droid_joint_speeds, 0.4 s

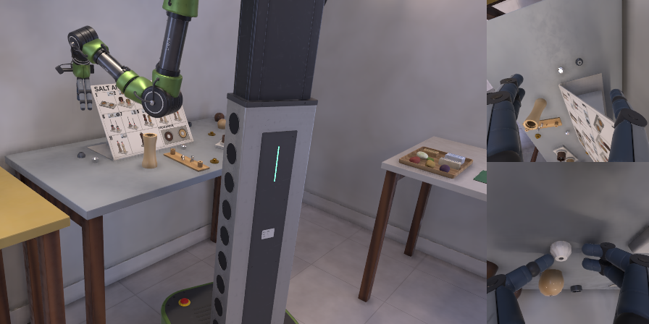R joints 17 17 59 8 -32 -152, 648 -323 10, 27 37 -89, -76 64 3, 37, tips 0 -28 130, 12 27 130, -12 27 130. L joints 39 3 120 24 -89 148, 438 448 230, 0 0 -100, 100 0 0, 126, tips 0 75 145, 12 -74 147, -12 -74 147. Torso joints 732. Base. Camera -1149 691 605, 81 -48 -35, -48 -87 9

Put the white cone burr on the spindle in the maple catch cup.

[0.02, 0.07, -0.12, 0.06, 0.03, -0.06, 0.70, 0.000, 0.000, 0.000, 0.000, 0.000, 0.000, 0.000, 0.000, 0.000, 0.00, 0.00, 0.00, 0.00, 0.00, 0.00, 0.00, 0.000, 0.000, 0.000, 0.000, 0.000, 0.000, 0.000, 0.000, 0.000, 0.000, 0.000, 0.000, 0.000]
